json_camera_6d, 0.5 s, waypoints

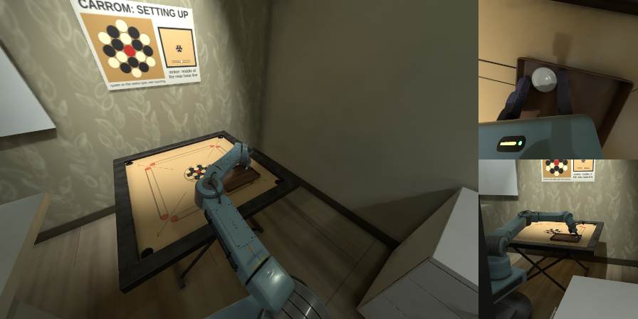R 57 49 1000, 28 48 83, 84 31 -45, 48. Base. Camera 1127, 0 -83 -56
{"arm": {"position": [0.057, 0.049, 1.000], "rotation": [0.473, -0.822, 0.316, 0.836, 0.307, -0.454], "gripper": 0.048}, "base": [0.000, 0.000, 0.000]}

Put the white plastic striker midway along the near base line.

{"arm": {"position": [0.055, 0.051, 1.002], "rotation": [0.473, -0.823, 0.315, 0.836, 0.307, -0.454], "gripper": 0.037}, "base": [0.000, 0.000, 0.000]}
